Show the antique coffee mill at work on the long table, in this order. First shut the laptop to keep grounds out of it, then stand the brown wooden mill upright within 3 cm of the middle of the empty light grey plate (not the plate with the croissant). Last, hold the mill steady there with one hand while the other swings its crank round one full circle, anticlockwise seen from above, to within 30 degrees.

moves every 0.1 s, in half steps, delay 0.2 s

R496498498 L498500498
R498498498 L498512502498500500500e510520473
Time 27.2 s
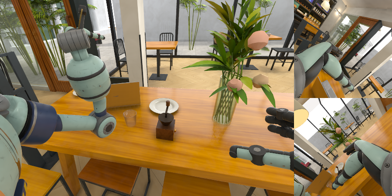C530 R540539290443525578581497559096t515488623i521606624m504606625r487607622e530593188 L440514407529519594594514468096t515512623i521394624m504394625r487393622e446590361

R498498498 L498534508496498498500e515540449
L503560514494498498500
L505580520492498498500e467566442
L503592524490496499500e447566449
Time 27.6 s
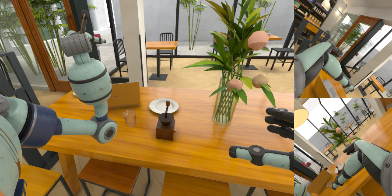C530 R541539290443525578581498559096t515488623i521606624m504606625r487607622e530593188 L441521409528521594594513469096t515512623i521394624m504394625r487393622e447596353

L503598526488496499500e449562447
L505600526488496499500e445554451
L507602524488496499500e436544462
L505602524488496499500e430534472
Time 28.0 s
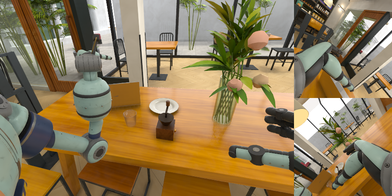C530 R540539290443525578581497559096t515488623i521606624m504606625r487607622e530594189 L442542415526528592595509470096t515512623i521394624m504394625r487393622e436609343

L503602526488496497500e448528469
L505602526488496497500e462522466
L507602526486498499500e457516478
L507600524488498499500e463510486
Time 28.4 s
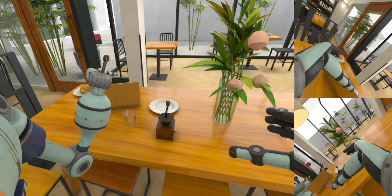C530 R540539290443525578581497559096t515488623i521606624m504606625r487607622e530593188 L444564420524536590596505473096t515512623i521394624m504394625r487393622e422617336

L505604526488496499500e481510481
L505602526488496499500e487506487
L506598528488498499500e492502494
L502570540490498499500e505494514
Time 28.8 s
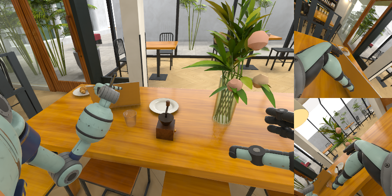C530 R540539290443525578581498559096t515488623i521606624m504606625r487607622e530593188 L446585426522543588597502475096t515512623i521394624m504394625r487393622e414619331

L495528560e518484539
L490494577496500498500e526474561
L487488581496500500500e526470567
L489490583e524468567
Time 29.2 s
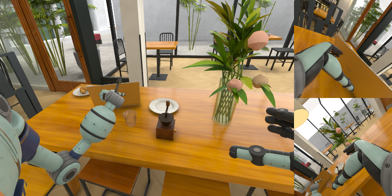C530 R540539290443525578581497559096t515488623i521606624m504606625r487607622e530593188 L446594438521547586597500476096t515512623i521394624m504394625r487393622e413617336

L487496585498500500500
L487506585496502500500
L487514585496502500500
L491522581496502500500i501500500
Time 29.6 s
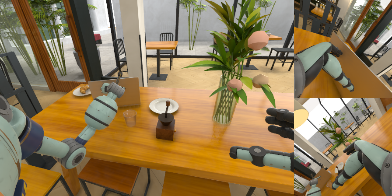C530 R540539290443525578581497559096t515488623i521606624m504606625r487607622e530593188 L443594455521549585597500476096t515512623i520394624m504394625r487393622e416612347

L490528577496502500500
L490538571496502500500e515462547
L492546567496502500500e517462545
L491550559496500500500e520462541
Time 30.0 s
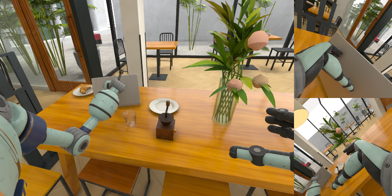C530 R541539290443525578581497559096t515488623i521606624m504606625r487607622e530593188 L442600472521552583597500476096t515512623i521394624m504394625r487393622e418605356

L493554548496500500500
L494554536496502500500
L496552526496502500500
L495548518496500500500
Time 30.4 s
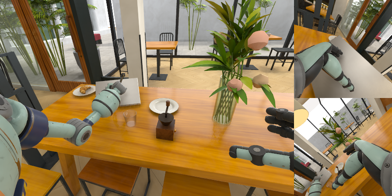C530 R541539290443525578581497559096t515488623i521606624m504606625r487607622e530593188 L440611483520554582597500476096t515512623i521394624m504394625r488393621e419600362

L495540510
L496532504498500500500
L496526500r498501500
L496520498498500500500
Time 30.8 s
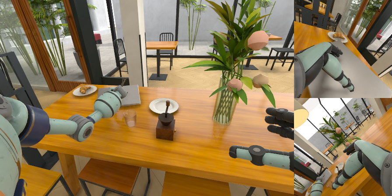C530 R540539290443525578581498559096t515488623i521606624m504606625r487607622e530593188 L440620486520556580597500476096t515512623i521394624m504394625r488393621e421598364

L496516498
L496512498
L496510496
L496508496r499500501
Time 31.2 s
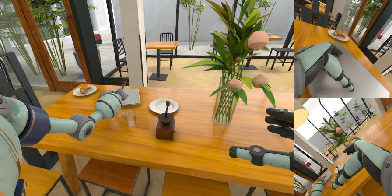C530 R540539290443525578581497559096t515488623i521606624m504606625r487607622e530593188 L440624487520557580597501476096t515512623i521394624m504394625r487394621e421597365

L496508496
L496506496498500498500
L496508494r499500500
L496510496
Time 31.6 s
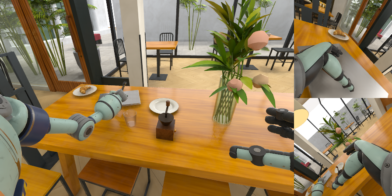C530 R540539290443525578581497559096t515488623i521606624m504606625r487607622e530593188 L440625487520557580597501476096t515512623i521394624m504394625r488393622e421597365

L496512496r497500500
L496512496
L496514496498500498500
L496516496r495500500
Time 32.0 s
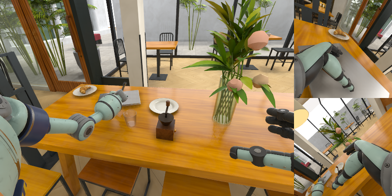C530 R541539290443525578581497559096t515488623i521606624m504606625r487607622e530593188 L439626487519557580597501476096t515512623i521394624m504394625r491393622e421597365

L494516498
L494516498
Lr492500500
Lr491500500
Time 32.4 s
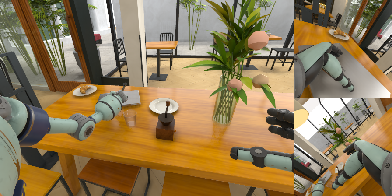C530 R541539289443525578581497559096t515488623i521606624m504606625r487607622e530593188 L439626487519557580597502476096t515512623i521394624m505394625r492394621e421597365

Lr490500501
Li500503501r491501501
L499502490498502494500t500497501i500507501m499504500r495505501
L505482482498504496500t500496501m500505500
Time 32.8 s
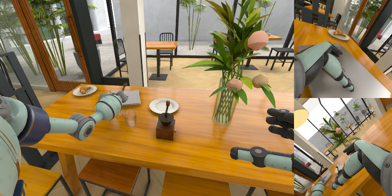C530 R541539289443525578581497559096t515488623i521606624m504606625r487607622e530593188 L439626487518557580597503476096t515512623i521395624m504393625r491394621e421597365

L514454469500508496500t500496501m500505500r497506501
L520426461502510498500t500496501m500504500r499504500
L525412450502510500500t500493502i500503501m500502501
L527410448500510500500t500498500i500499500m500502500e503510488
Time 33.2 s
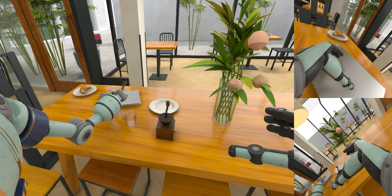C530 R540539290443525578581498559096t515488623i521606624m504606625r487607622e530593188 L443618481523557579596502471092t515508624i521401625m504399625r487399622e419602360

L532420438500514502500i500499500m500501500e499512484
L538438426502516504500e499518476
L543458413502518504500
L545478405502520504500
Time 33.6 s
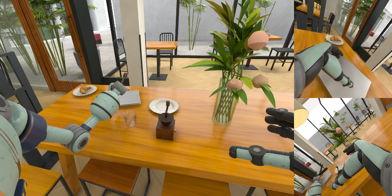C530 R540539290443525578581498559096t515488623i521606624m504606625r487607622e530593188 L450602469529557577592504462089t515505624i521401625m504401625r487400621e416607355

L546492401502522504500
L546498401502520504500e493528452
L546500401504520504500e493524456
L544500403504520502500e496522458
